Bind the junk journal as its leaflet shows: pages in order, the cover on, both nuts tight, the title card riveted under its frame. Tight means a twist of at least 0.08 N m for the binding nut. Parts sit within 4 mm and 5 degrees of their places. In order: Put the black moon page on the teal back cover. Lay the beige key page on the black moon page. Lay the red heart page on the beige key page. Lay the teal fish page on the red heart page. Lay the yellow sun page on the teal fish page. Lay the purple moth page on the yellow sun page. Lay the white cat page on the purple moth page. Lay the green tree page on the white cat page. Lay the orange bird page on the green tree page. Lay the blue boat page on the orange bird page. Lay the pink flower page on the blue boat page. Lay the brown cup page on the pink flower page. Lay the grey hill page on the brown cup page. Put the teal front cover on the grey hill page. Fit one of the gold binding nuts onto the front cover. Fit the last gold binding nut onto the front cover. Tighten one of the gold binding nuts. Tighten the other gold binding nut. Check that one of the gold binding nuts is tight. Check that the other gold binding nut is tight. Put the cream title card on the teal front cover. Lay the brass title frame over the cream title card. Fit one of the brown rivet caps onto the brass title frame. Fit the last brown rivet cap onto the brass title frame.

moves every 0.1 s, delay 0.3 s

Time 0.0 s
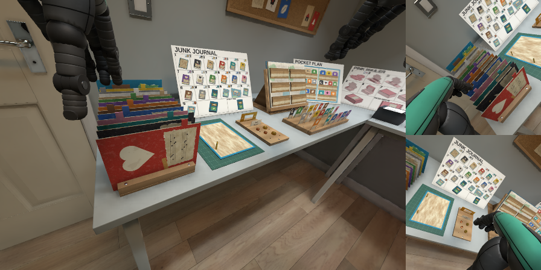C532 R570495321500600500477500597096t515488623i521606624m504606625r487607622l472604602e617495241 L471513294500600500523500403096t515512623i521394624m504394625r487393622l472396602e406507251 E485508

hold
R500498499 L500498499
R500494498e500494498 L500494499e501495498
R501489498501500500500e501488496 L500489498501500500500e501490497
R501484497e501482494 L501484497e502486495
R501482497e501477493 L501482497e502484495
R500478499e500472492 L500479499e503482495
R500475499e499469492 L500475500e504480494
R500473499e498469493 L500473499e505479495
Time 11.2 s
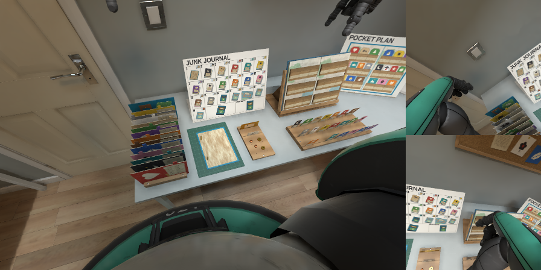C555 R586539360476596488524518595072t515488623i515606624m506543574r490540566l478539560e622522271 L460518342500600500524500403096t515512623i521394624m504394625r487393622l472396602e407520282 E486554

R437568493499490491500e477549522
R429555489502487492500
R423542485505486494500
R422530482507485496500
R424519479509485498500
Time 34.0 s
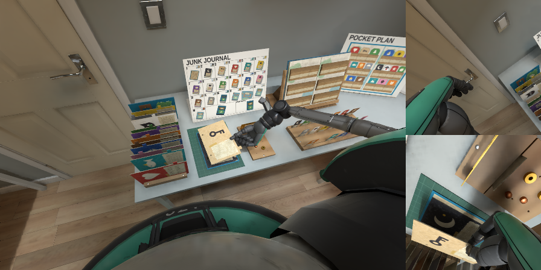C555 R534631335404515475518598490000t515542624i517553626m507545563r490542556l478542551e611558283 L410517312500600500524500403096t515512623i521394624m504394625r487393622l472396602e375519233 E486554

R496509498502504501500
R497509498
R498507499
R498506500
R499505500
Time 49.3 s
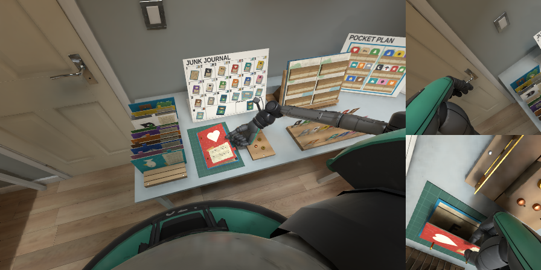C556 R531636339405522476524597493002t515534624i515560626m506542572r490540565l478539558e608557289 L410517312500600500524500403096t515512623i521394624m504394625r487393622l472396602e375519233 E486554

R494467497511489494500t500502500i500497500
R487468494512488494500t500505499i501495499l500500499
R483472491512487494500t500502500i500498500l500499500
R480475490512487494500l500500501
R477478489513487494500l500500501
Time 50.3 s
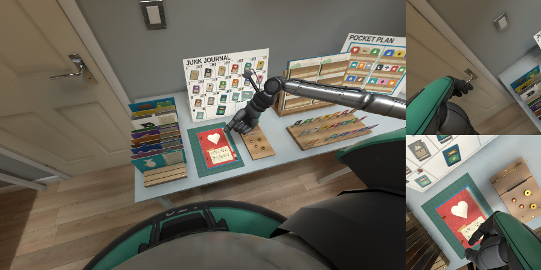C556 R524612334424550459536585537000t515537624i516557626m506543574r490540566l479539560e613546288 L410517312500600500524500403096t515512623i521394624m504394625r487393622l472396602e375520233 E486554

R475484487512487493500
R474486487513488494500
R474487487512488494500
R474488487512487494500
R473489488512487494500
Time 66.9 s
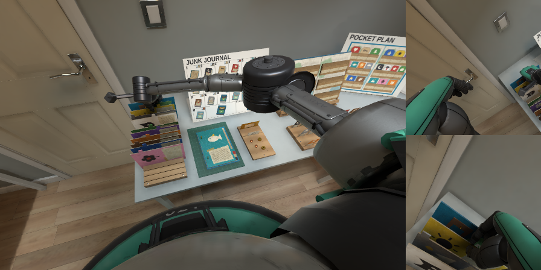C556 R446611364498600507476493597000t515541623i517554624m506545564r490542557l478542552e535546317 L410517312500600500524500403096t515512623i521394624m504394625r487393622l472396602e375519233 E486554

R501444500499500500500e505472504
R508450499497502501500e510477504
R517461498494506503500e517484504
R526479499490509505500
R532497499487511506500
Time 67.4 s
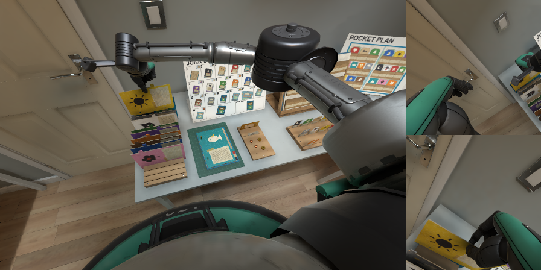C555 R447586364498600506476493597000t515541624i517554624m506545563r490543556l478542551e538536319 L410517312500600500524500403096t515512623i521394624m504394625r487393622l472396602e375519233 E486554

R535508500486513506500
R535508501487513506500
R535508499487513506500
R534508498487513506500
R534509498487512507500e530506497
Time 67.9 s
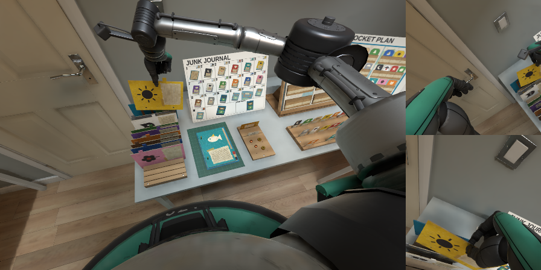C556 R463581363486598486497513599000t515541624i517554624m506545563r490543556l478542551e554535321 L410517312500600500524500403096t515512623i521394624m504394625r487393622l472396602e375520233 E486554

R534509498487512507500
R534509498487512506500
R534509498487512506500
R533510497487512506500
R532510497487512506500t501506498
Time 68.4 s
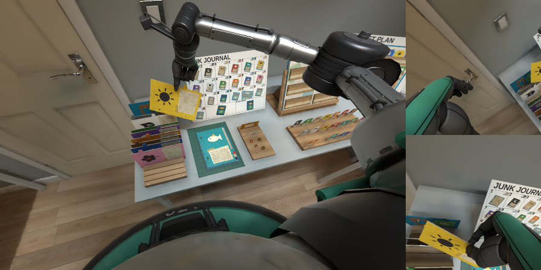C556 R479585361470591471515535593000t515541624i517554624m506545563r490543556l478542551e568538319 L410517312500600500524500403096t515512623i521394624m504394625r487393622l472396602e375519233 E486554

R531511496487512506500
R530512496487512507500
R529514495487512507500
R528517494487512506500
R527518493488511506500e521504486
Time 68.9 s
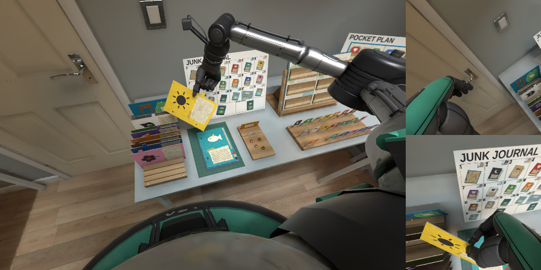C556 R497591359450576459530560574000t515541624i517554624m506545563r490543556l478542551e586544312 L410517312500600500524500403096t515512623i521394624m504394625r487393622l472396602e375519233 E486554

R526519492488511506500e521502485
R525519491488512506500
R524521490488512506500
R523523490488511506500
R521524490488511506500
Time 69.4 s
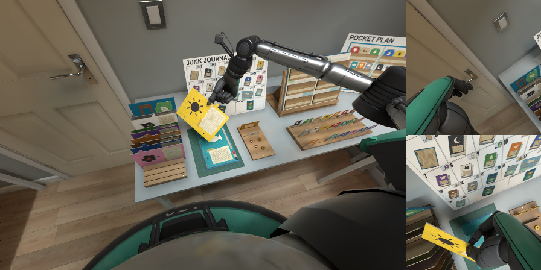C555 R511600355432559457536578551000t515541624i517554624m506545563r490543556l478542551e598547304 L410517312500600500524500403096t515512623i521394624m504394625r487393622l472396602e375520233 E486554

R520524489489511506500
R520525488489511506500
R519526486488511506500i501496499
R517527486488511505500
R517528486489511505500
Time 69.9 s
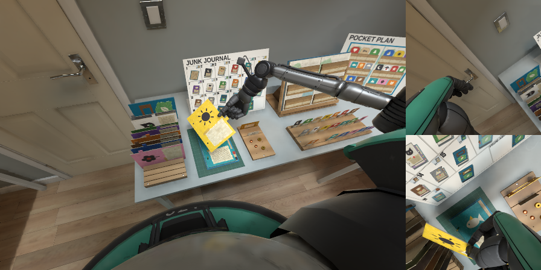C556 R522612349417541462534591525000t515541624i517554624m506545563r490543556l478542551e605550295 L410517312500600500524500403096t515512623i521394624m504394625r487393622l472396602e375520233 E486554

R516529486489510506500
R513525487491509505500
R510520490492508504500
R508514493494506503500
R505510495496504502500
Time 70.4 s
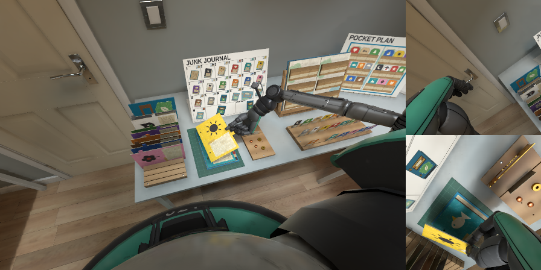C555 R529626342408527471527596502000t515542624i517555624m506545563r490543556l478542551e609553290 L410517312500600500524500403096t515512623i521394624m504394625r487393622l472396602e375520233 E486554

R502505497
hold
hold
hold
R499500500499499502500
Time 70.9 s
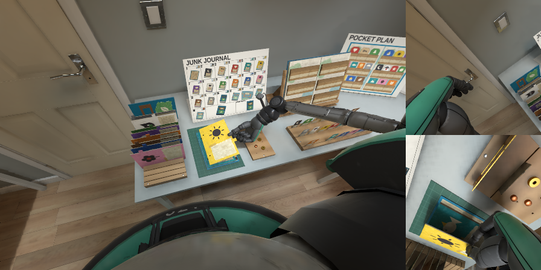C555 R532631340405521477523597492000t515542624i517555624m506545563r490543556l478542551e610555287 L410517312500600500524500403096t515512623i521394624m504394625r487393622l472396602e375520233 E486554

R498500500499498504500
R497502500499499503500
R498505500
R499506499
R498505499
R498504499
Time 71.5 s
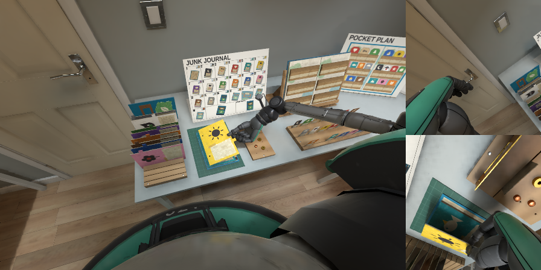C555 R531631340405517475520598491000t515542624i517555624m506545563r490543556l478542551e609557288 L410517312500600500524500403096t515512623i521394624m504394625r487393622l472396602e375520233 E486554

R498504499
R500505500
R501505500t502507498i500496499
R500503500
hold
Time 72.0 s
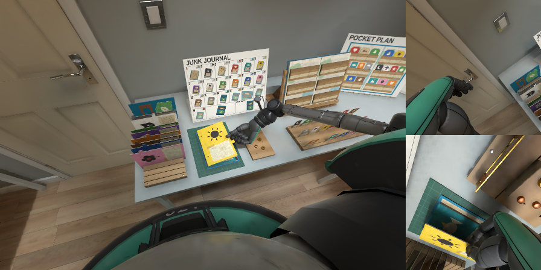C555 R530634339405517475520598491000t515542624i517555624m506545563r490543556l478542551e608558288 L410517312500600500524500403096t515512623i521394624m504394625r487393622l472396602e375520233 E486554

Ri500494498
hold
Rt501505498i501495499
Rt500502500i500499500
Rt500499500i500501500
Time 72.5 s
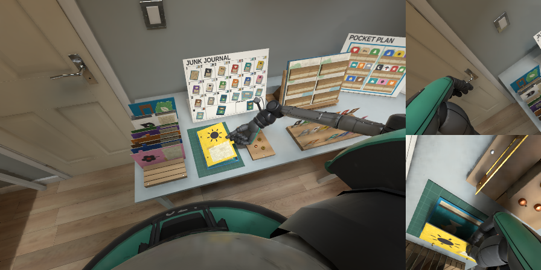C555 R530636339405517475520598491000t516542624i516555625m506545563r490543556l478542551e607559289 L410517312500600500524500403096t515512623i521394624m504394625r487393622l472396602e375520233 E486554

Ri500502500
Rt500498500i500502500
Ri500503500
hold
Ri500501500
R501500500
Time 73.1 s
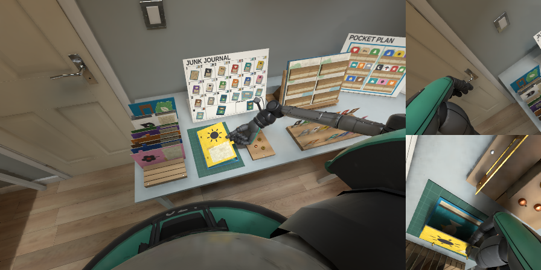C555 R530636339405517475520598491000t515541624i516557625m506545563r490543556l478542551e607559289 L410517312500600500524500403096t515512623i521394624m504394625r487393622l472396602e375520233 E486554

R506498501
R511495503501499500500
R514487504503497499500
R513477505505495497500
R504470504509492496500t501497500m500500502r500499502l500499501
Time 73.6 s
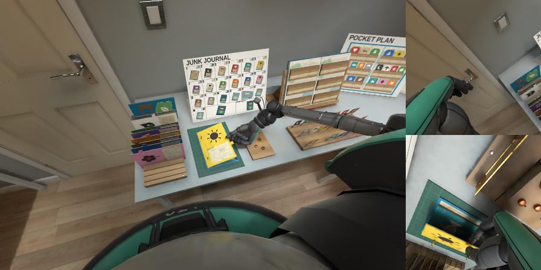C555 R531635340405517475520598491000t515539624i516559625m506545563r490543556l478542551e607559288 L410517312500600500524500403096t515512623i521394624m504394625r487393622l472396602e375520233 E486554

R493468503512489494500t500498500i500498500m500499505r500498503l500498504e506481503
R484469502513488493500t500498500m500497506r500499503l500499503
R478472502513488494500m500500505r500499506l501499505
R475476501513487494500m500501504r500499505
R472478501513487493500t500499500m500501504r500499505l500500503
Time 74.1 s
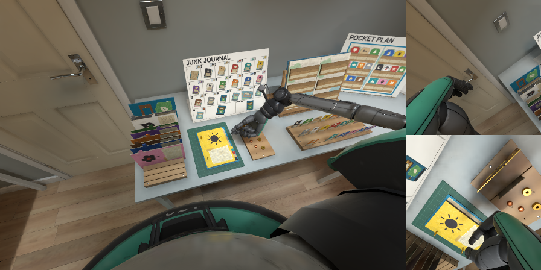C555 R534622342411529465527596510000t515537624i516558625m507544566r490541559l478540553e611550288 L410517312500600500524500403096t515512623i521394624m504394625r487393622l472396602e375520233 E486554

R472480501512488493500m500500502r500500502l500500502
R471481501512488494500m500500502r500500502
R471481502513488494500
R471480502513488494500m500500502l501500501
R472481500513488494500
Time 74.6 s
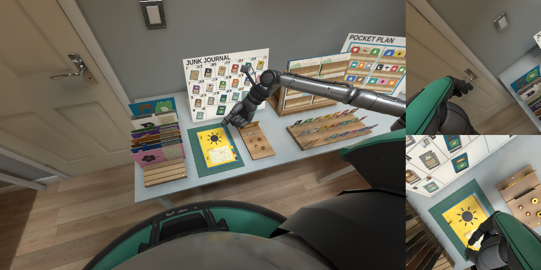C556 R520611342425549456533586538000t515536624i516557625m507544572r490540565l478540558e607549294 L410517312500600500524500403096t515512623i521394624m504394625r487393622l472396602e375519233 E486554

R472483499513488494500
R471486499513488493500
R471488499513488493500
R471489498513488494500
R472491498513488494500e477496516
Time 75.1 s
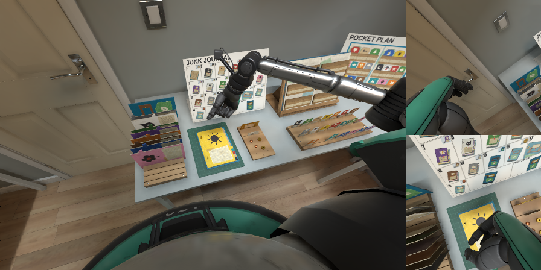C556 R506602342442568454530570565000t515536624i516557625m507544574r490540566l479539559e598549303 L410517312500600500524500403096t515512623i521394624m504394625r487393622l472396602e375519233 E486554

R472493497513488494500e476495516
R472494496513488493500
R472496496513488493500
R472497496513488494500
R472499495513488494500
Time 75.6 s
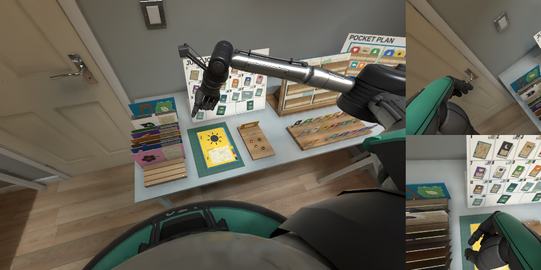C556 R491597342461584462520548585000t515536624i516557625m507544574r490540566l479539559e585547312 L410517312500600500524500403096t515512623i521394624m504394625r487393622l472396602e375519234 E486554

R473500494513489494500
R473502494513489494500
R474503494513488494500
R474504494514488493500e472495506
R473504494514488494500e471494505
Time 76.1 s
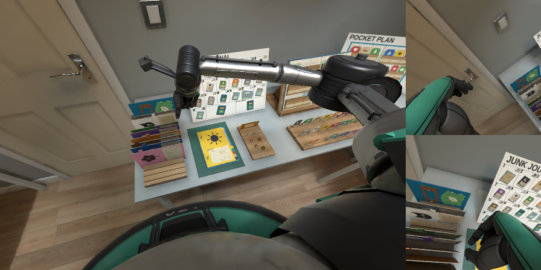C556 R478597340478594475506527596000t515536624i516557625m507544574r490540566l479539559e573547316 L410517312500600500524500403096t515512623i521394624m504394625r487393622l472396602e375519233 E486554

R472507494513488494500
R472512494512488494500
R476517494510491495500
R481519495507494497500
R488517497504497499500
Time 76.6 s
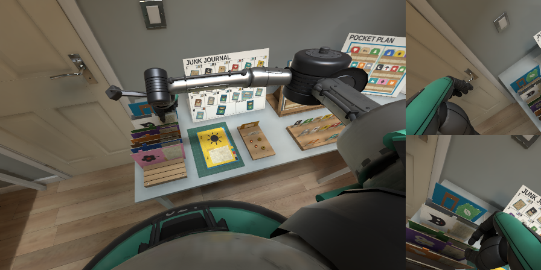C556 R463600338494600498483501599000t515536624i516557625m507544574r490540566l479539559e554546319 L410517312500600500524500403096t515512623i521394624m504394625r487393622l472396602e375519233 E486554

R494513499
R498507499
hold
hold
R501507501
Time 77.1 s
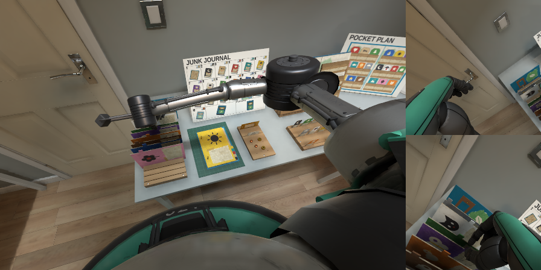C556 R455608336499600507475493597000t515536624i516557625m507544574r490540566l479539559e547549318 L410517312500600500524500403096t515512623i521394624m504394625r487393622l472396602e375519233 E486554

R501514501
R501515501e499503499
R500512500
R500508501
R500506500
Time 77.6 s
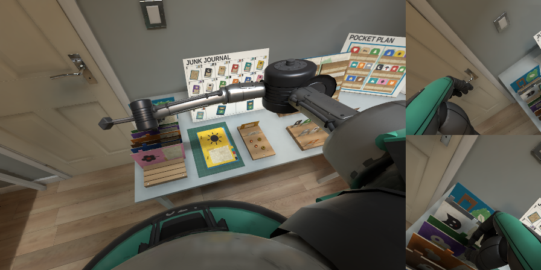C556 R455612337498600507476493597000t515536624i516557625m507544574r490540566l479539559e547551318 L410517312500600500524500403096t515512623i521394624m504394625r487393622l472396602e375519233 E486554

R500503500
hold
hold
Rt500502500i500498500
Rt500504500i500496500
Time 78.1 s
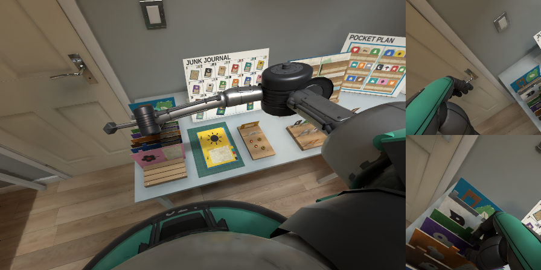C556 R455616337498600507475493597000t515536624i516557625m507544574r490540566l479539559e546552317 L410517312500600500524500403096t515512623i521394624m504394625r487393622l472396602e375519233 E486554

hold
Rt499504500i500496500
R500498500
R501487500t501503499i501496499m500499499r500500499
R501473500t501507497i501492496m500500497r500500497l500500497
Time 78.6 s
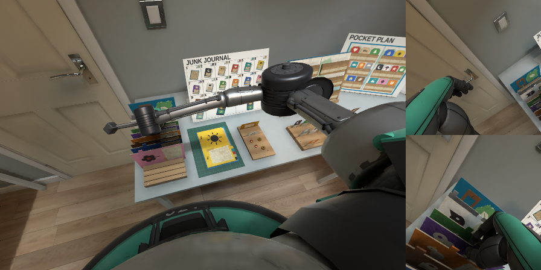C556 R455616337498600507475493597000t515539624i516554626m507544574r490540566l479539559e546552317 L410517312500600500524500403096t515512623i521394624m504394625r487393622l472396602e375519233 E486554

R501459499t501508497m500500497
R500448499t501509497i502492497m500500497r500500497e502475506
R499444500i501492498m500500497r500500497l501501498e501472506
R500446501m500500497r500500497l501501498e501475504
R507453502496503501500m500500497r500500497l500501498e507481503
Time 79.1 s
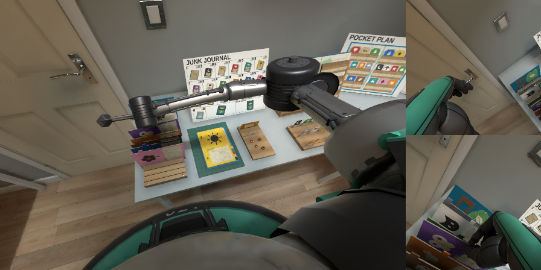C556 R456603337498600507476493597000t515540624i517553625m507544571r490540563l479540557e548545319 L410517312500600500524500403096t515512623i521394624m504394625r487393622l472396602e375519233 E486554

R515462503493506503500
R524482503490509505500m500500497r500501497l500500498
R530499504488511506500
R532507505486512506500m500500497r500501498l500501498
R532508505486512507500
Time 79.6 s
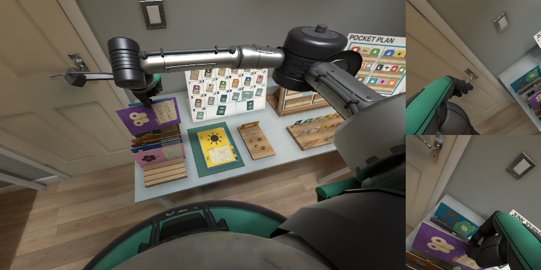C556 R459580337496600502480497598000t515540624i516552626m507544567r490540560l479541554e551536321 L410517312500600500524500403096t515512623i521394624m504394625r487393622l472396602e375519233 E486554

R532508505487512507500m500501498r500501499l500501499e534508493
R532509505487512506500e533505492
R532509505486513506500
R533509505486513507500r499501499l500500499
R533508505487512507500
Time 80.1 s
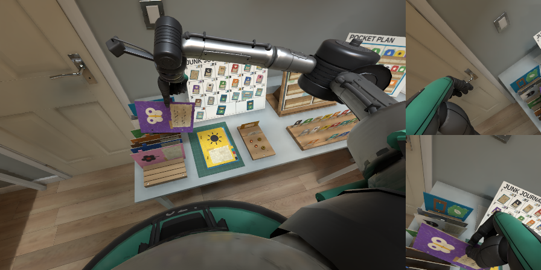C556 R475582339481596481500519598000t515540624i516552626m507544563r490542557l478542552e569542318 L410517312500600500524500403096t515512623i521394624m504394625r487393622l472396602e375519233 E486554

R532508505487512506500
R530508504487512506500
R529509504487512507500
R528511503487511507500
R528513502487511506500
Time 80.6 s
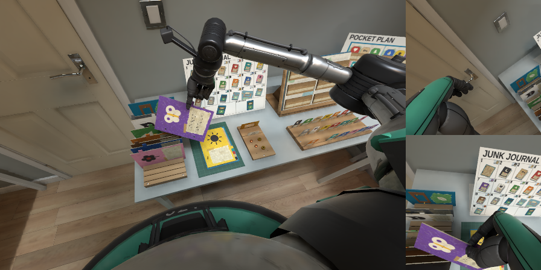C556 R491586341463586465518544588000t515540624i516552626m507545563r490543556l478542551e586545312 L410517312500600500524500403096t515512623i521394624m504394625r487393622l472396602e375519233 E486554

R528514501487512506500
R527516501487512507500
R525518501487511507500
R524519501487511506500
R522520500488511506500
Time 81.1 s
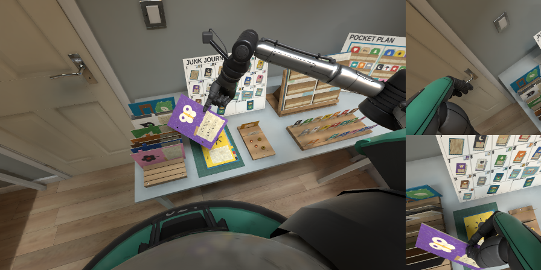C556 R507593342443569456530568567000t515540624i516552626m507545563r490543556l478542551e602547300 L410517312500600500524500403096t515512623i521394624m504394625r487393622l472396602e375519233 E486554

R521521499488511506500
R520522499488511506500
R519523499488511506500
R518524498488511506500e507500491
R516525497488511506500
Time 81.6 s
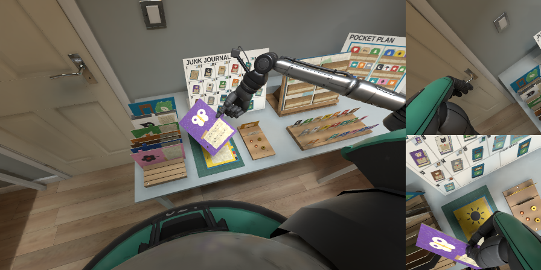C556 R518602341427552455532583545000t515540624i516552626m507545563r490543556l478542551e608548294 L410517312500600500524500403096t515512623i521394624m504394625r487393622l472396602e375519233 E486554

R515526497488511506500
R514528496489511506500
R514529496489511506500
R514529496489511506500
R511525497490509505500
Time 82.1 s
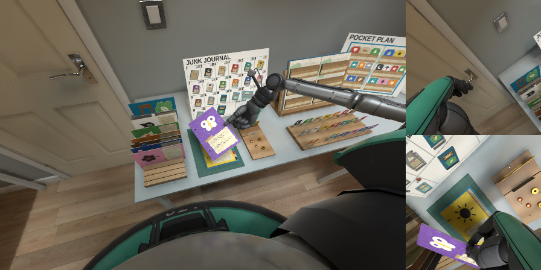C556 R527616341413531463527595516000t515540624i516552626m507545563r490543556l478542551e611551288 L410517312500600500524500403096t515512623i521394624m504394625r487393622l472396602e375519233 E486554

R508520497492508504500
R506514498494506503500
R504509499496504502500
R502504499
hold
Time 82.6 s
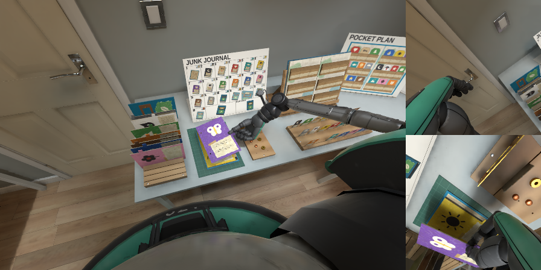C556 R532628339405518474520598495000t515540624i516552626m507545563r490543556l478542551e610555286 L410517312500600500524500403096t515512623i521394624m504394625r487393622l472396602e375519233 E486554

R500500500
hold
hold
R499503499500501500500t502508498
R499507498501502500500
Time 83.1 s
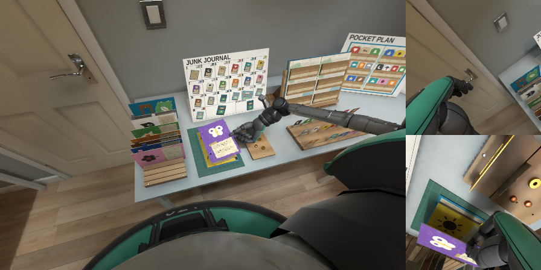C556 R533631339404515477518598491000t515540624i516552626m507545563r490543556l478542551e610557286 L410517312500600500524500403096t515512623i521394624m504394625r487393622l472396602e375519233 E486554

R498508497502503500500
R498507497502503500500
R499506498
R499506499
R498506499
R498505499
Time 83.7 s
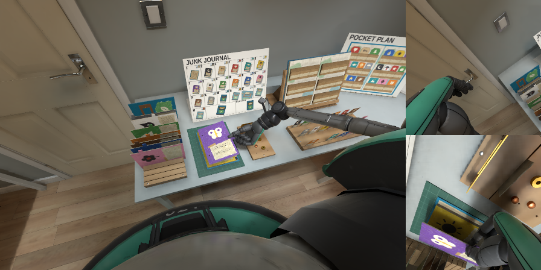C556 R532634338403516481517598493000t515540624i516553626m507545563r490543556l478542551e610557285 L410517312500600500524500403096t515512623i521394624m504394625r487393622l472396602e375519233 E486554

R499505499
R499504500
R499504500
R499504500
hold
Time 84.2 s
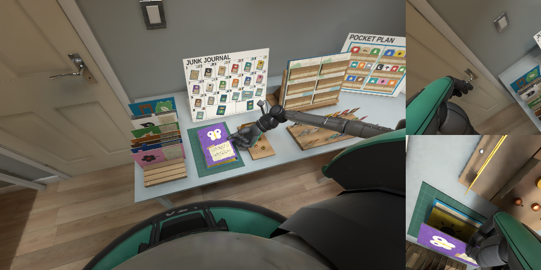C556 R532637338403516481517598493000t515540624i516553626m507545563r490543556l478542551e610559285 L410517312500600500524500403096t515512623i521394624m504394625r487393622l472396602e375519233 E486554

R500501500
hold
hold
Rt501506498i501493498
Rt500502499i500498499
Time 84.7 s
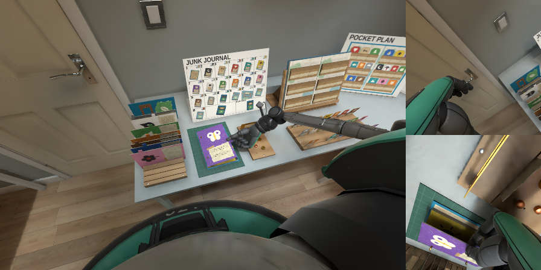C556 R531639338403516481517598493000t515540624i516553626m507545563r490543556l478542551e609560286 L410517312500600500524500403096t515512623i521394624m504394625r487393622l472396602e375519233 E486554

Rt500499500i500501500
Rt500499500
Rt500498500i500502500
Rt500498500i499502500
Rt500495500i499506500m500500502r500499501l500499501
Rt500496500r500497503
Rt500498500m500499506r500498506l501498505
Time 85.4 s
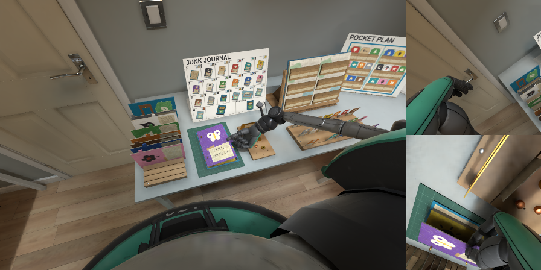C556 R531639338403516481517598493000t515538625i516555626m507545563r490543556l478542551e609560286 L410517312500600500524500403096t515512623i521394624m504394625r487393622l472396602e375519233 E486554

Ri500501500m500499504l501499503
R501500500m500499506l501499506
R505498501m499500505r500500502
R511495502m499500505r500500502
R514486503503497499500m500500502r500500502l500500502
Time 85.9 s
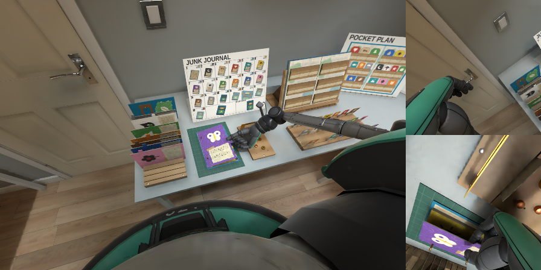C556 R531639338403516481517598493003t515534625i516560626m507544568r490540562l478540555e609560286 L410517312500600500524500403096t515512623i521394624m504394625r487393622l472396602e375519233 E486554

R513477504506494497500m500500501r500500502
R504470506509491495500r500500502
R492467507511489493500t500501500i500498500
R483468509513488493500t501505498i501494498m500500499l501500499
R477471510513488493500t500502500i500498500m500500501l501500500
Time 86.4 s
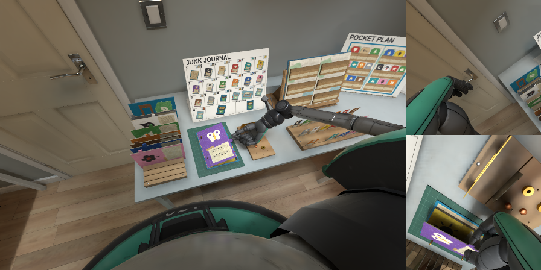C556 R537630340406522475522598502003t515534625i516560626m506544574r490540565l478539560e612554284 L410517312500600500524500403096t515512623i521394624m504394625r487393622l472396602e375519233 E486554

R473475509512488493500m500500501e492496514
R470478509512488493500e488498517
R469478510513488493500
R469478510513487493500
R468478510513487493500
